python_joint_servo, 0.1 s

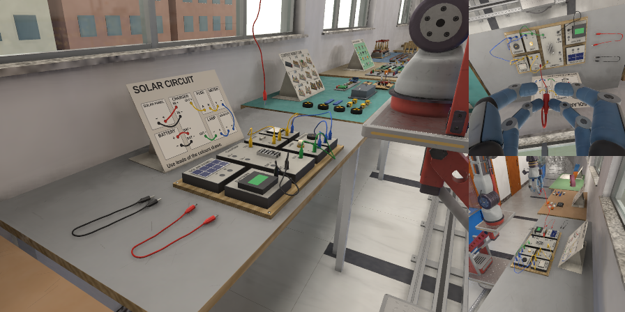R joints 1 -4 110 0 66 -82, 599 -4 552, 14 0 -99, 15 99 2, 22, tips 18 -20 130, 18 18 128, -18 10 144, -18 -13 145. Torso joints 561. Base. Camera 132 953 451, 50 -78 -37, -84 -54 -1
arm.servo_j([0.013, -0.074, 1.928, 0.005, 1.145, -1.430])
arm.gripper.move(0.022)
arm.move_thumb(0.018, -0.020, 0.130)
arm.move_index(0.018, 0.018, 0.128)
arm.move_middle(-0.018, 0.010, 0.144)
arm.move_ring(-0.018, -0.013, 0.145)
torso.move(0.561)
base.move(0.000, 0.000, 0.000)

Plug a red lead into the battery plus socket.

arm.servo_j([-0.066, -0.044, 1.932, -0.001, 1.138, -1.437])
arm.move_index(0.018, 0.017, 0.128)
arm.move_middle(-0.018, 0.003, 0.142)
arm.move_ring(-0.019, -0.005, 0.142)
